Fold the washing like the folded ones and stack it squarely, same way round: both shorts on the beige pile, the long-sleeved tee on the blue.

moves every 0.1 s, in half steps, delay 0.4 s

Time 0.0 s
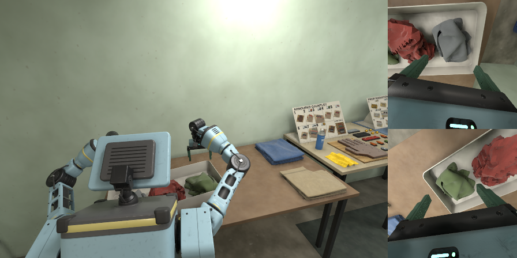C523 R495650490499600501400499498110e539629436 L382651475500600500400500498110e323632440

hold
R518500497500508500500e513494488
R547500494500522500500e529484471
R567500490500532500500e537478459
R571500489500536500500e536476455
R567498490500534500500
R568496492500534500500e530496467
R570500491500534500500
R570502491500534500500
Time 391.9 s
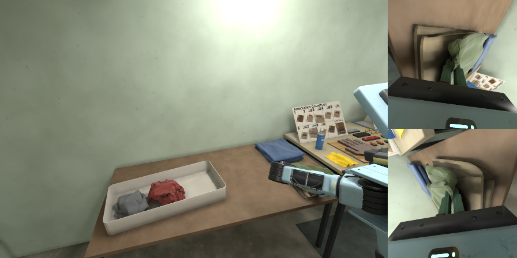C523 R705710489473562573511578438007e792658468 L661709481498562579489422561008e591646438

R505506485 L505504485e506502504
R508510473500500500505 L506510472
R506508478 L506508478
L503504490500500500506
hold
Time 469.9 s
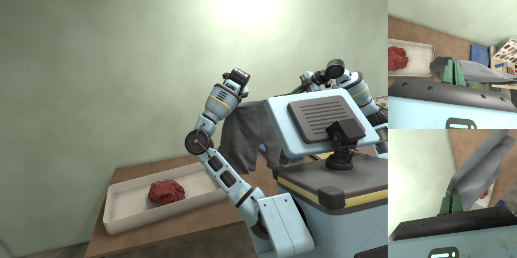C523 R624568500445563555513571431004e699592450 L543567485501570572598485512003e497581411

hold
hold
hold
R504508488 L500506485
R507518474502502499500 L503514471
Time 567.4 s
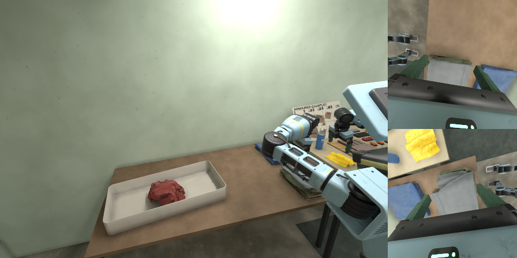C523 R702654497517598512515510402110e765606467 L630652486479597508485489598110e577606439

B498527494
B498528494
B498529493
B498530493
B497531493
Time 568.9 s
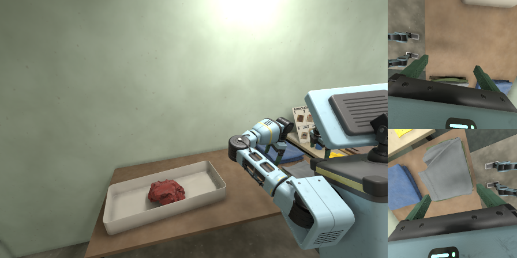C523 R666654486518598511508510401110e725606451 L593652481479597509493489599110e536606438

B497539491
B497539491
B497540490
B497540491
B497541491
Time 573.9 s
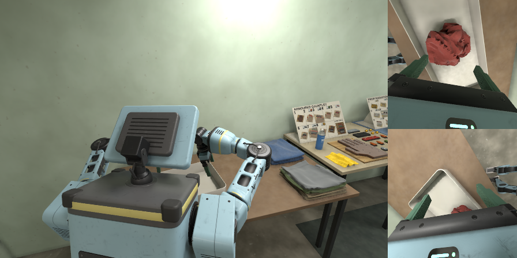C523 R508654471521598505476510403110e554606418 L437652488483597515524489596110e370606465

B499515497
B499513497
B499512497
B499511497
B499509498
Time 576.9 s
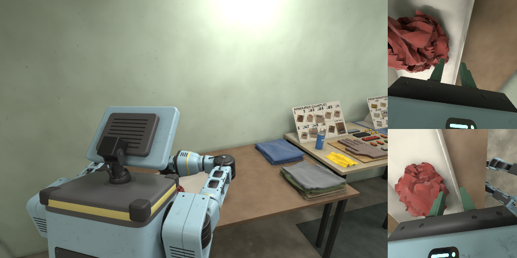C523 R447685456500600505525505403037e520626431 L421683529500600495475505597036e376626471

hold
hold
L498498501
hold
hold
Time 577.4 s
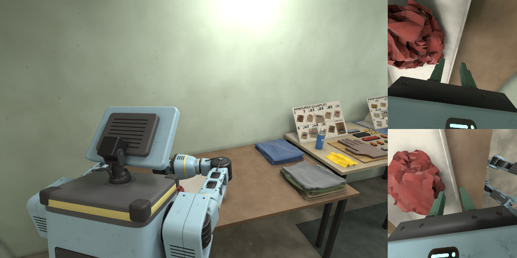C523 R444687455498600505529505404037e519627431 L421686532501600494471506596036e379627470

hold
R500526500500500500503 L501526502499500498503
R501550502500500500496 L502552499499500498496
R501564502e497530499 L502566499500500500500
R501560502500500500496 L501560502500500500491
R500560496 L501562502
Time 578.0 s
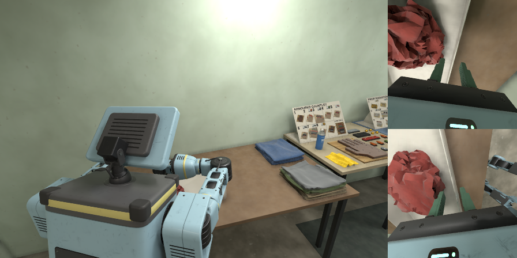C523 R444687455498600505529505404037e519628431 L421686532501600495471505596037e380628470

R500556496 L500558500
R499536498 L500536500
hold
R500500500
L500500500
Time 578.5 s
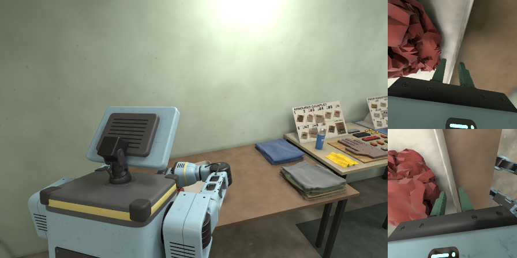C523 R444704455498600504529505404030e518637431 L421703532502600494471506595030e386637468

hold
hold
R500500500500500500492 L500500500500500500493
hold
hold
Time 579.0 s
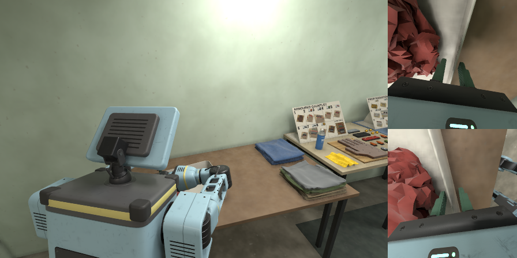C523 R444707454498600505529505404030e518638430 L421706532502600494471506595030e387638467

hold
R500500500500500500493 L500500500500500500492
hold
R500500500500500500494 L500500500500500500494
hold
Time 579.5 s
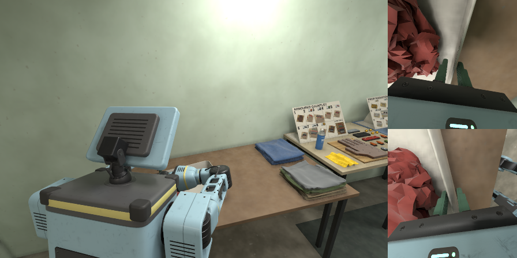C523 R444707454498600505529505404022e518638430 L421706532502600494471506596023e387638467

hold
R500500500500500500492 L500500500500500500492
hold
hold
R499500498503500501500
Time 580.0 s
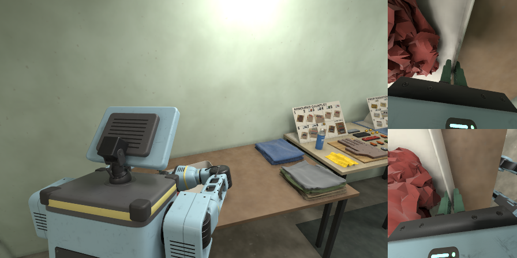C523 R444707454498600505529505404009e518638430 L421706532502600494471506595008e387638467

hold
L499500496497500499500
hold
hold
R499500498
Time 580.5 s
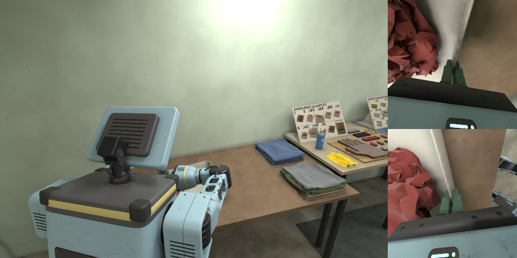C523 R444707455499600503529503404005e518638431 L421706533501600496471505596006e387638467

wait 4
R499492498 L497492497
R499482498 L497484497
R498474501 L497474497
R500474500 L497472497
L499480496
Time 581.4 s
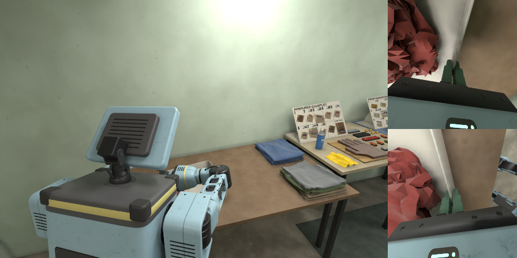C523 R444707455499600503529503404005e518638431 L421706533501600496471504596005e385638468

hold
R500494500 L497492497
hold
hold
hold
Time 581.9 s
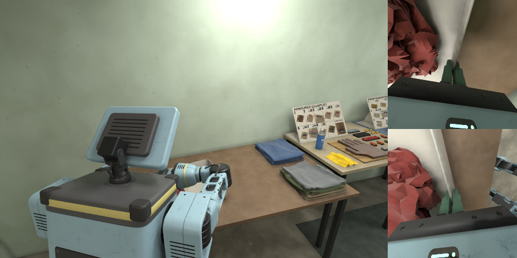C523 R445703455499600502529503404005e518636431 L421703533501600497471504596005e383636469

R510496504505496502500 L499494496495496498500
R525496507505490502500 L497494497495490498500
R532496511505488502500 L496494495495486498500
R536496514505486502500 L496494495497486497500
R538496515507484501500 L496494495497484497500
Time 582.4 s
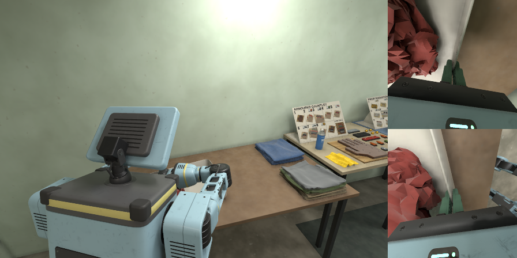C523 R445703455498600502530503405005e519636430 L421703533501600496470504595005e383636469

R540496518507482501500e535486484 L496494495497482497500
R543496521505482502500 L497494493497480497500
R546496523505480502500 L496492491496480495500
R551496525505480502500 L498494490494480496500e483492505
R552492527505478502500 L500494489494478496500
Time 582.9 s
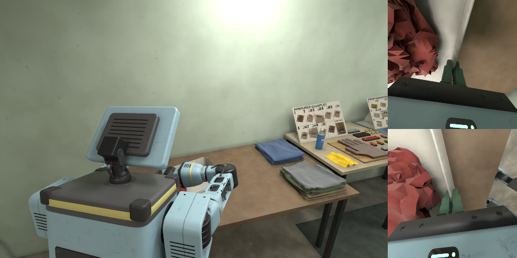C523 R455703458498600502543503410005e526635427 L420703532501600497457503590005e380636469

R552490528506478504500 L499494487496478495500
R551490531508478503500 L499492487496478495500
R549494532505478502500 L501494487496478495500
R548496534505478502500e522490485 L502494484496476495500
R549496536505478502500 L504494483498476494500
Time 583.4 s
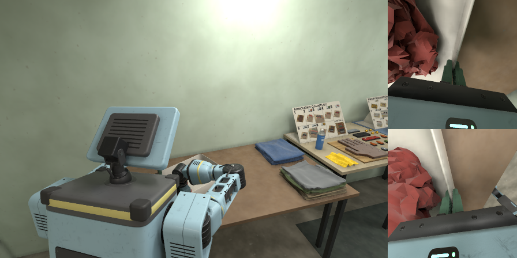C523 R469703465497600501561503421005e534633423 L420703530501600497440503580005e374635470

R549494536506478504500 L507494480498478494500
R546496535504478505500 L509496479496478495500
R545496536504478505500 L511496480496478495500
R540496536504480505500 L511496480498478494500
R538496536504480505500 L510496481497480493500
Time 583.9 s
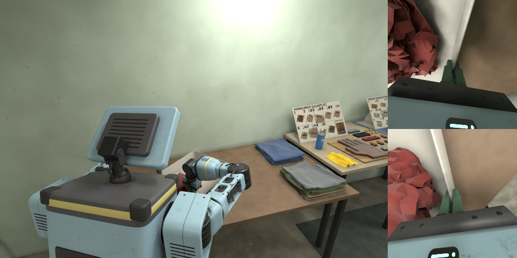C523 R482703474497600501577503436005e538631420 L420702526502600498423503564005e369635470

R536496535504480505500 L510492481497480493500
R535496533504480505500 L511492480497482493500
R532496532504482505500e498498501 L512494482496482491500
R529496529504484505500 L512496482496484491500
R526496528504484505500 L510496483497486493500
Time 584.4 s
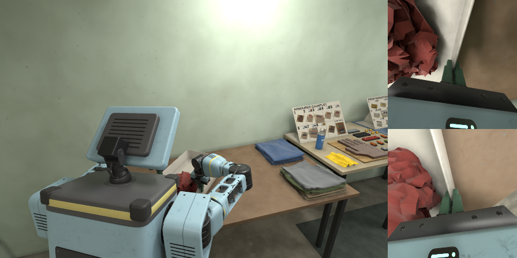C523 R494703483497600500588503453005e538632420 L422702522503600498412503547005e366635470

R523498525502486506500 L510496483498486494500
R520496522502488506500 L509496485498488494500
R515496520504490505500 L510496487500490494500
R507496512 L508496493500494494500
hold
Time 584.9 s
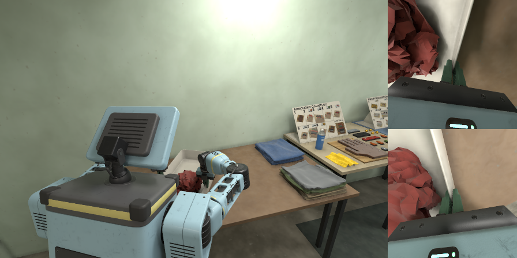C523 R502703491496600500595503468005e535632422 L425702517504600498405505532006e364635470

R498494501
R498494501502500506500 L501496497497500493500
hold
R497496499503500507500
hold
R498496501504500509500
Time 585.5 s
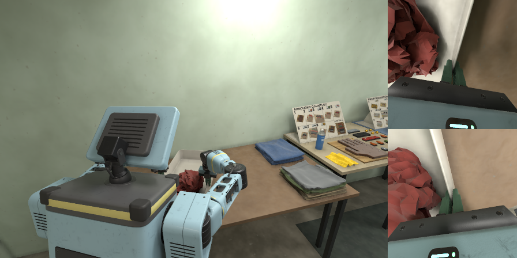C523 R505703494497600500596503473005e534632423 L427702516505600499404505527006e364636470

hold
hold
hold
hold
L503494497
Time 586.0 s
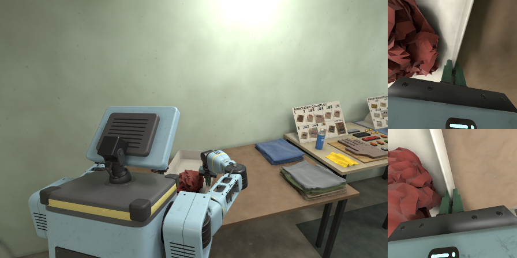C523 R505703494495600500596505473006e534633423 L426702516505600498404505527006e363636470

hold
L503494497
R497496499
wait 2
B500498501
B501494502
B503487505
B504479507
B505473510
B505470511
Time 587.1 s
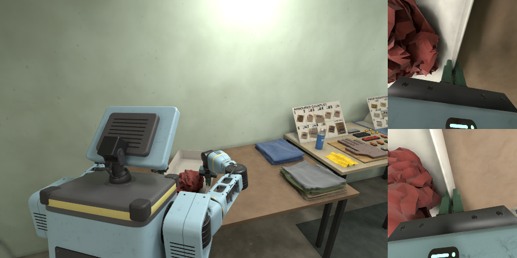C523 R505703494495600500596505474006e536633423 L427702516505600498404505526006e364636470

B506467512
B506466512
B506467512
B505470511
B504475509
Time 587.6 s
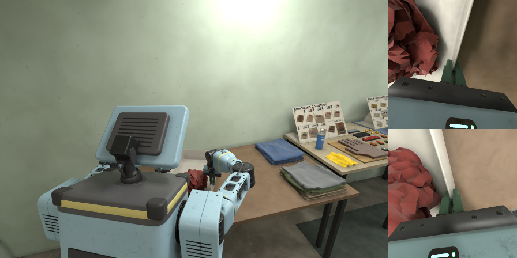C523 R514703495495600500597505477006e548633425 L435702514505600498403505523006e375636466

B504480507
B503486505
B501493503
hold
B500500500
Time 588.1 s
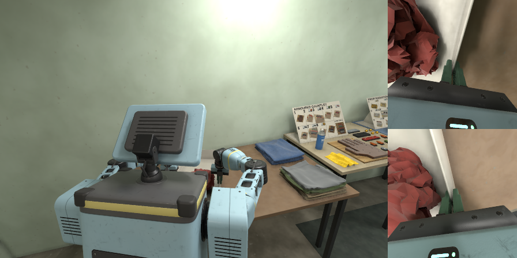C523 R525703497494600500598505481006e560633429 L445702513505600499402505519006e386636463

B500498501
B501496501
B501495502
B501495502
B501494502
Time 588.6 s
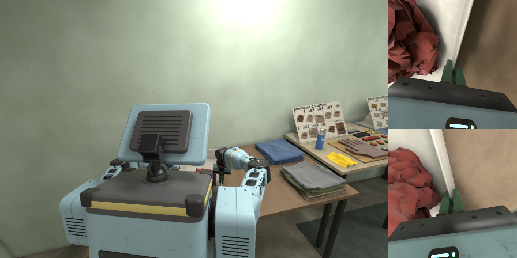C523 R526703498495600500598505481006e562633429 L446702513505600499402505519006e387636463

B501493502
B501492503
B502491503
B502491503
B502491504
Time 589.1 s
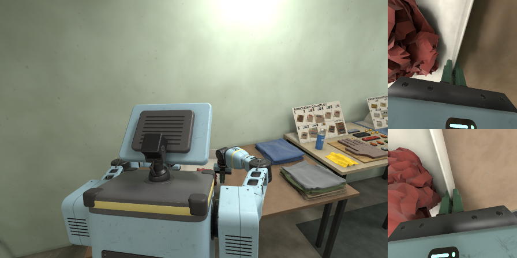C523 R528703498495600500598505482006e564633430 L448702513505600499402505518006e389636462

B501490504
B501490504
B502489504
B502489504
B502489504
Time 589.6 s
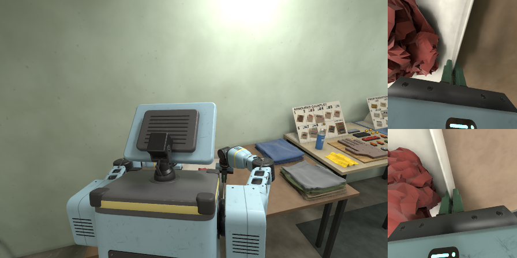C523 R531703499495600500598505483006e568633431 L451702513505600499402505517006e393636461

B502490503
B502490503
B502490504
B502490504
B501490503
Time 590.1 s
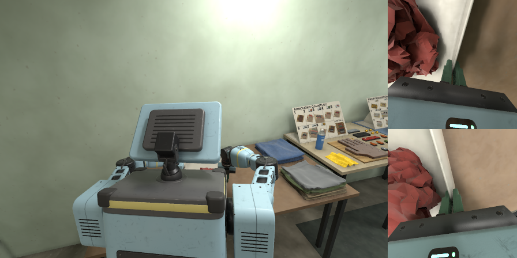C523 R535703500495600500599505485006e573633433 L455702513505600499401505515006e398636460

B501491503
B501492503
B502493503
B501494503
B501494502
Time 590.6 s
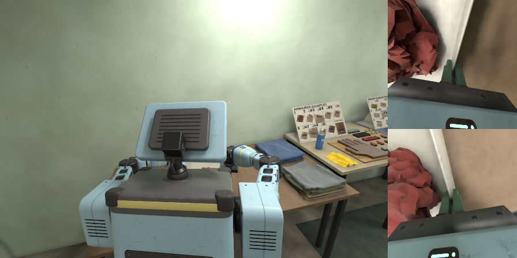C523 R539703501495600500599505486006e578633434 L458702513505600499401505514006e402636459

B501495501
B501496501
B500497501
hold
hold
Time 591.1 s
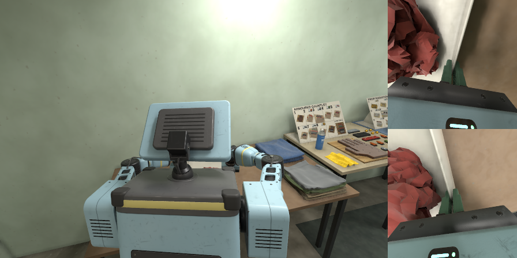C523 R541703502495600500599505487006e580633435 L460702513505600499401505513006e404636459

hold
B501499501
hold
hold
B500498500
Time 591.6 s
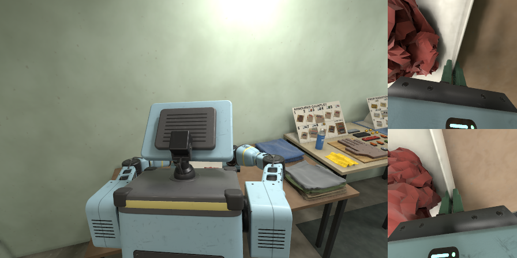C523 R542703502495600500599505487006e581633435 L461702512505600499401505513006e405636459

hold
B500497501
B500497501
B501497501
B501497501
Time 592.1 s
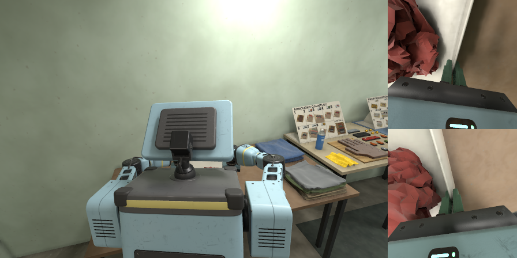C523 R542703502495600500599505487006e582633436 L461702513505600499401505513006e405636459

B501497502
B500496502
B500496502
B501496501
B501495501
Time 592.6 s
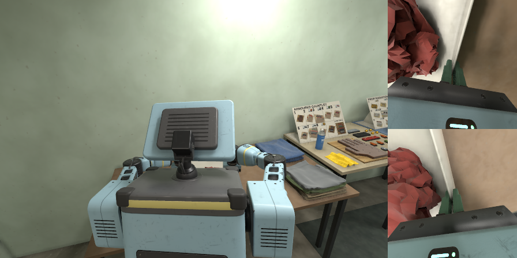C523 R543703502495600499599505488006e583633436 L462702513505600499401505512006e406636458

B501495502
B501495502
B501495502
B501495502
B501495502
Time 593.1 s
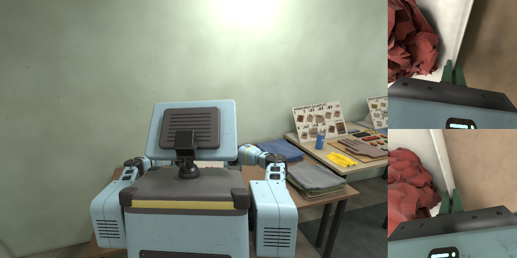C523 R544703503495600499599505488006e585633437 L464702513505600499401505512006e408636458

B501495502
B501494502
B501494502
B501495502
B501495502
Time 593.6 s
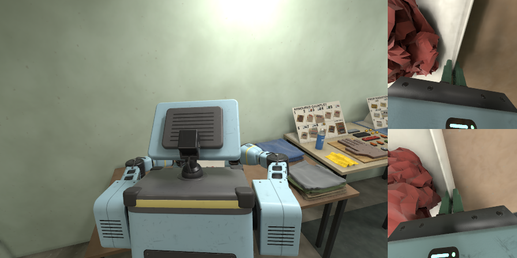C523 R546703503495600499599505489006e587633438 L465702513505600499401505511006e410636458

B500495502
B500495502
B501495502
B501494502
B501495501
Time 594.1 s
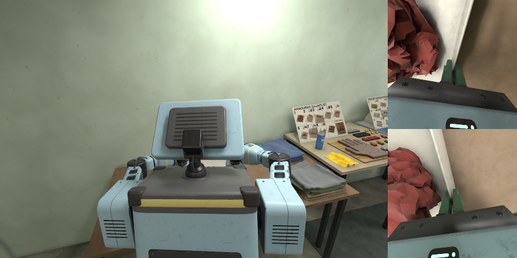C523 R548703504495600499599505490006e589633439 L467702513505600499401505510006e413636457

B501495501
B501495502
B501495502
B501496502
B501497501
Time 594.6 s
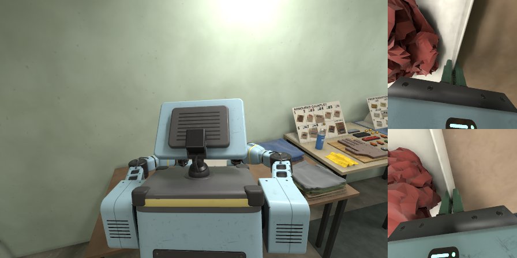C523 R550703505495600499599505490006e592633439 L469702513505600499401505510006e415636457

B500497501
B500497501
B500496501
hold
B501498501
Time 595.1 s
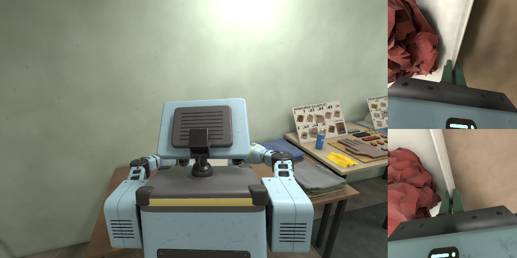C523 R551703505495600499599505491006e593633440 L470702513505600499401505509006e416636456

B501498501
hold
B500498501
hold
hold
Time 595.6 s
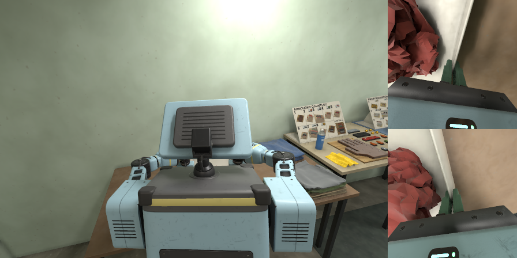C523 R552703505495600499599505491006e595633441 L471702513505600499401505509006e417636456

hold
B501497501
B502492503
B502486505
R502496499503502507500 B503479507
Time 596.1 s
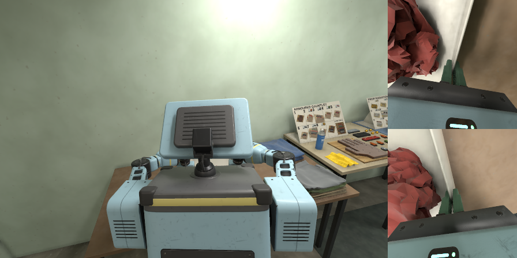C523 R553703505495600499599505491006e595633441 L472702513505600499401505509006e418636456

R500496500 B504474509
B506470511
R498496501502500506500 B506468512
B506466512
B506465513
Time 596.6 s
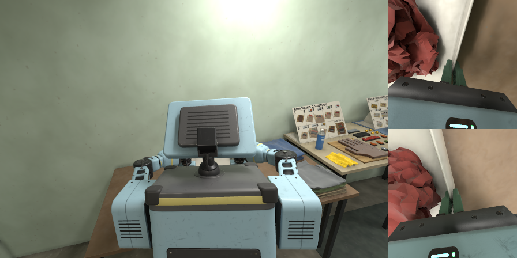C523 R557703507495600500600505493006e602633443 L476702513506600500400506507006e424636455

B507465513
R498496501 B506466512
B505469511
B505473510
B504478508
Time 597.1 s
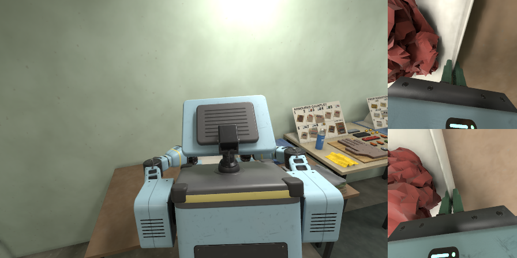C523 R568703511495600499600505498006e617632450 L487702513505600500400505502006e438636454

B503483506
B502489504
hold
hold
B500499501
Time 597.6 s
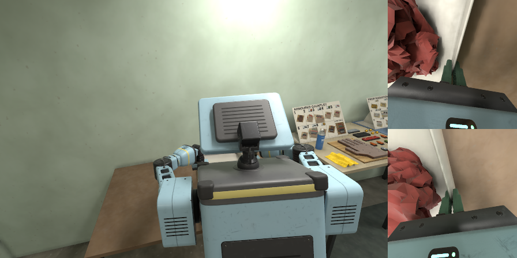C523 R578703515495600499600505501006e627633455 L497702514505600500400505499006e449636453

B500498501
B501496501
B501495501
B501494502
B501494503
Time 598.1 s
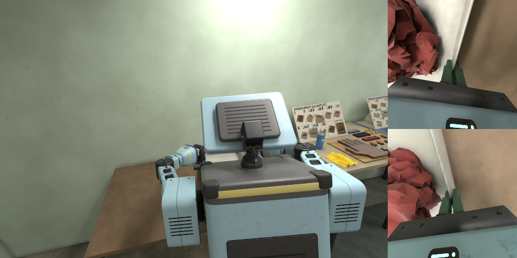C523 R578703516495600499600505502006e628633456 L497702515506600500400506498006e450636453

B501493503
B501492503
B502491503
B502491503
B502490503
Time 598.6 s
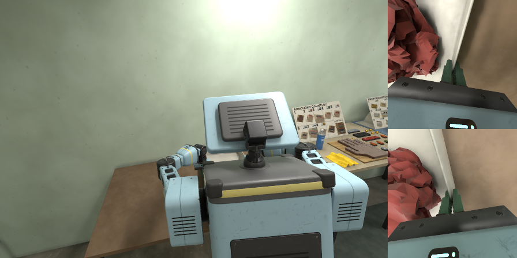C523 R581703517495600499600505503006e631633457 L499702515505600500400505497006e452636453

B501490504
B502490504
B502490504
B502489504
B502489504
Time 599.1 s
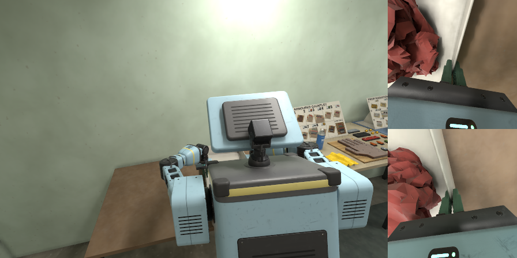C523 R584703518495600499600505504006e635633460 L503702515505600500400505496006e456636452

B502489504
B501490503
B501490503
B502490504
B502491504
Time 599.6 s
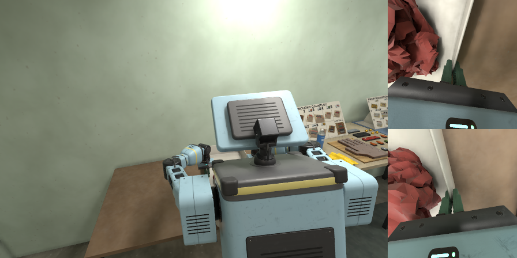C523 R587703520495600499600505505006e639633462 L506702516505600500400505495006e461636452

B502492503
B501492503
B501492503
B501493502
B501495502
